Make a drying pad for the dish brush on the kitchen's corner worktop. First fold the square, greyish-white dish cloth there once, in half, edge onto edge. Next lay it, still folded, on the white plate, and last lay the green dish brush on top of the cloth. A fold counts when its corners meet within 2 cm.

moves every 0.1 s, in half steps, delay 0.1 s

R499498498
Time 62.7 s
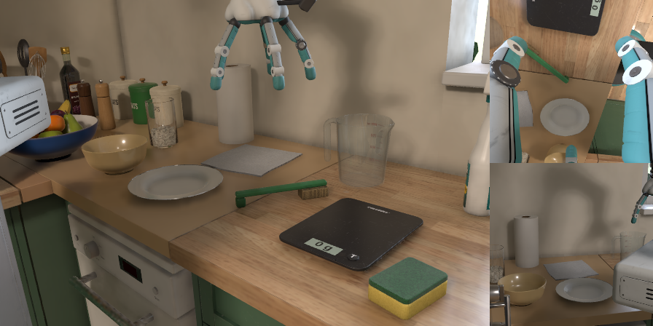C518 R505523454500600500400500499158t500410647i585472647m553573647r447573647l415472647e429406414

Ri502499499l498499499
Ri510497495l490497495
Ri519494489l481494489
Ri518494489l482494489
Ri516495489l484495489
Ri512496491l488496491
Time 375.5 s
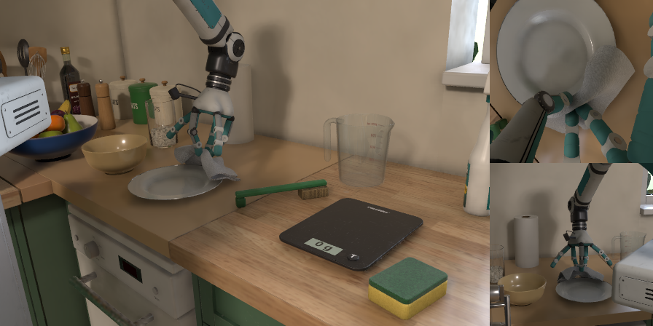C518 R471574513473593476576536555009t500489648i612464629m507511649r493511649l390464630e443450463

hold
hold
hold
hold
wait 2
R489500491500500503500
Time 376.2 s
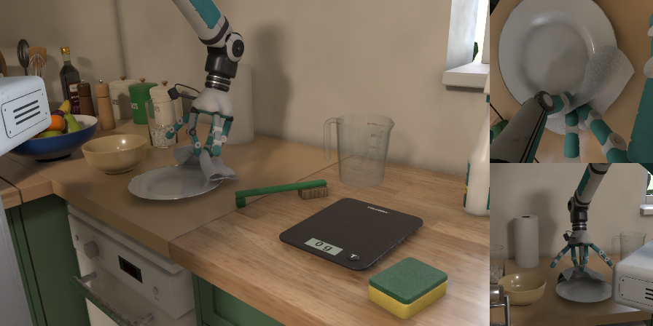C518 R471574513473593476576536555009t500489648i612464629m507511649r493511649l390464630e443450463

R479502481498500504500
R470502472497500502500
R462504468495500503500
R462506468496500505500
R466510470496500505500
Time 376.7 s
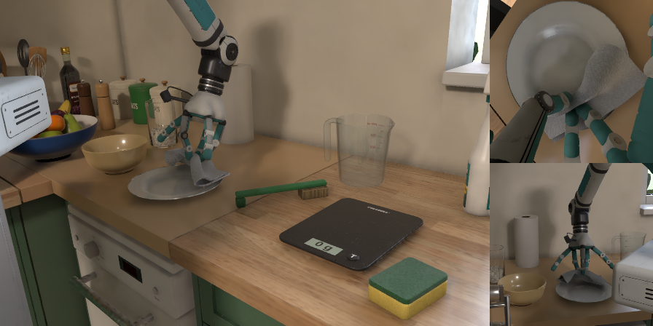C518 R464576507470592474574540554009t500489648i612464629m507511649r493511649l390464630e442447462

R467512472496500505500
R469512473496500505500
R470512475
R473512475498500504500
R477510477
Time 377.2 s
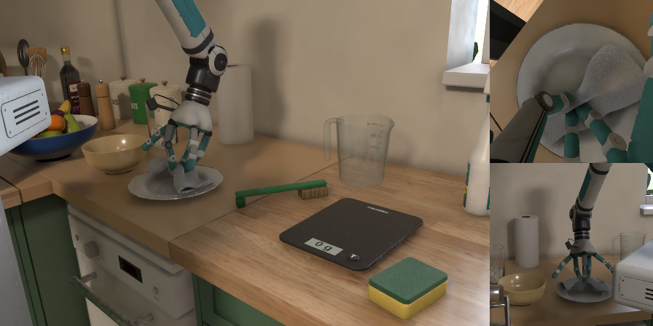C518 R456579500467590471573544553009t500489648i612464629m507511649r493511649l390464630e440446462

R482508481497500502500
R487504489
hold
hold
hold
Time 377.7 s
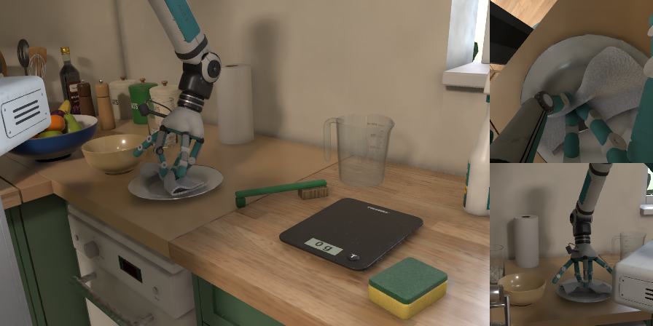C518 R452581497465589470572546552009t500489648i612464629m507511649r493511649l390464630e440446462

R500500497t500500498i501500500m499498497r500498497l498500500
R500502497t500496498m501501496r498501496
R499504498t500492497i500500501m504504496r496504495l498500499
Rt500488498i500500501m507509497r493508497
R499500498t500486498m508511499r491511498
Rt500489501m507510502r492510502l498499498
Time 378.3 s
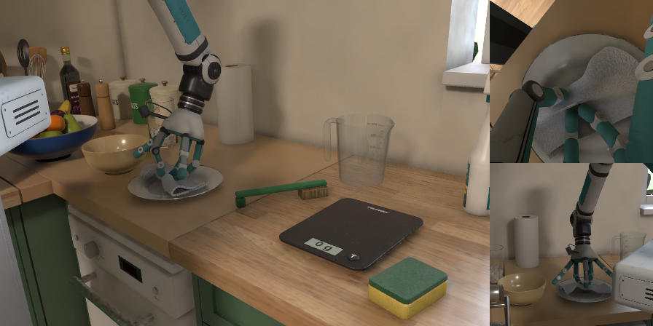C518 R452582497465589470572546552029t500476645i613464629m513517644r487517644l389464631e440446463

Rm505507502
R499496498m503504502
R499482498l499500499
R499464498r500501501
R500448497
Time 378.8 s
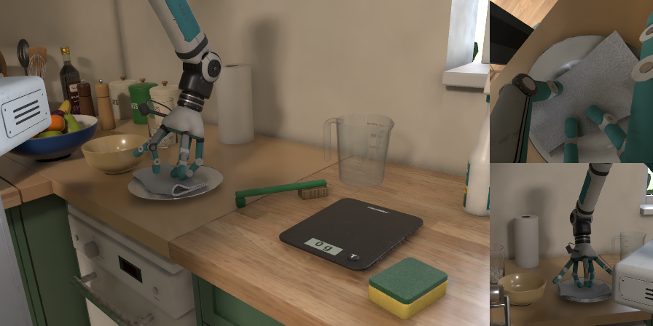C518 R452578497465589470572546552044t500470646i612464631m517524646r482524646l388464630e439444462

R504438495502498499500
R517432493504490499500l498499498
R532436487507482500500
R548456481510474497500
R558476478512470496500l499500499
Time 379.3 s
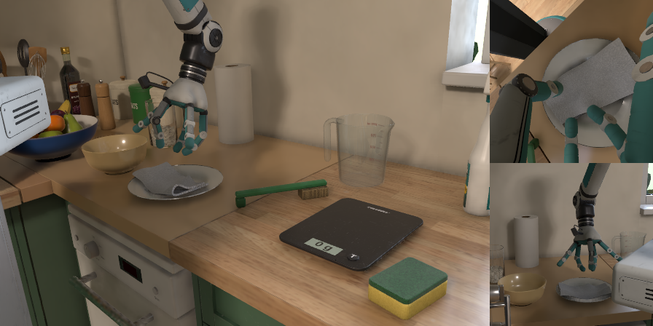C518 R459563495470591471566542563044t500470646i612464631m518524647r482524647l387463629e437433454

R561490479514468495500
R563496478514466495500
R561498476514466495500
R561498476514468495500l498499498
R561498476514468495500
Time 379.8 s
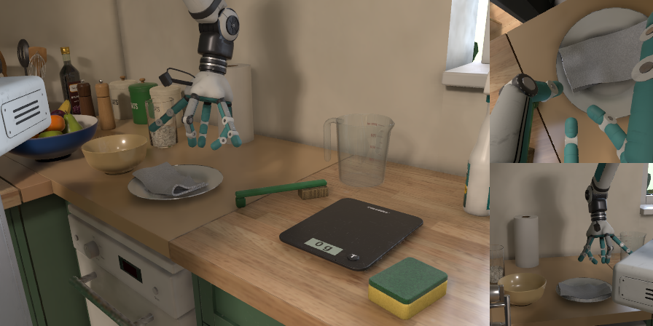C518 R477562490481595476544530585044t500470646i612464631m518524647r482524647l388464631e441431449

R561498476514466495500
R561498476514466495500l500500499
R563498475514466495500
R561498476514468495500
R561498476515468494500
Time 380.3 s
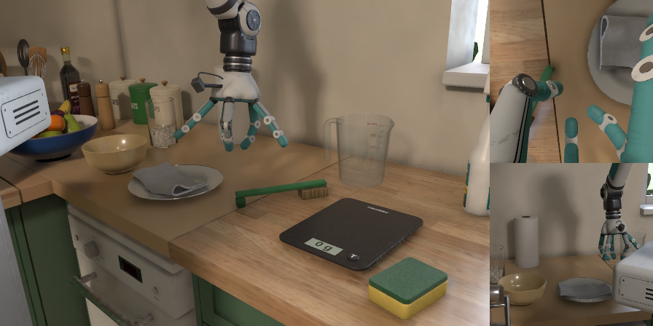C518 R494562484491598484516517597044t500470646i612464631m518524647r482524647l388464629e446430443

R561498476515468494500l500500501
R561498476514468495500
R563498478514466495500l500500501
R560498477514468495500
R548496478511474495500
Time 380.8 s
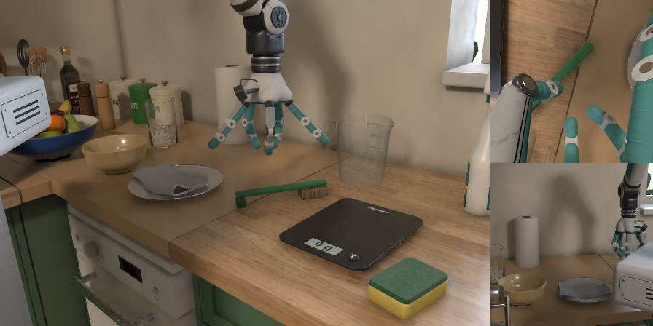C518 R511563479498600496486504599044t500470646i612464631m518524647r482524647l388464630e452430437

R533496484509482496500l499500499
R516498491505490497500
hold
Rl498499498
hold
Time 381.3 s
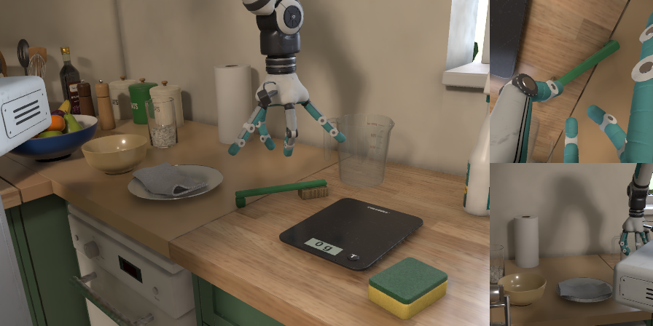C518 R516562477500600500477500597044t500470646i612464631m518524647r482524647l389464631e454431435

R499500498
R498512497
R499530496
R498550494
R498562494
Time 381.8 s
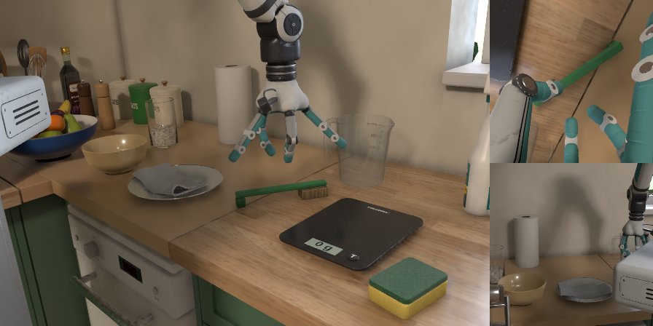C518 R516569476500600500478500597044t500470646i612464631m518524647r482524647l387463629e456434436

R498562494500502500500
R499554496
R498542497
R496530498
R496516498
